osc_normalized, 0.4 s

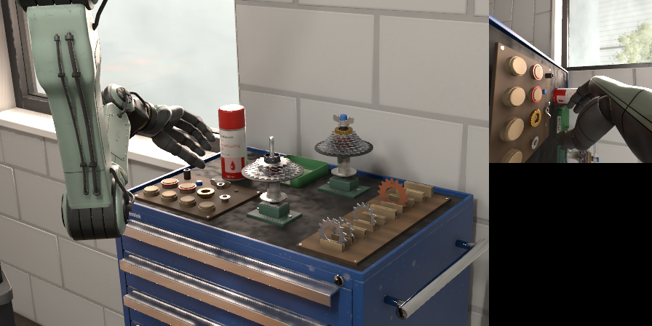R 458 436 98, 67 -29 -68, 47 87 10, 54, tips 20 19 149, 27 92 150, 5 92 149, -16 94 145. Base. Camera -190 -1109 656, 42 85 -33, 89 -46 -5

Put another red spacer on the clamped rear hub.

[-0.067, 0.174, -0.184, 0.017, 0.025, 0.033, 0.06, 0.000, 0.000, 0.000, 0.000, 0.000, 0.000, 0.000, 0.000, 0.000, 0.000, 0.000, 0.000, 0.000, 0.000, 0.000]
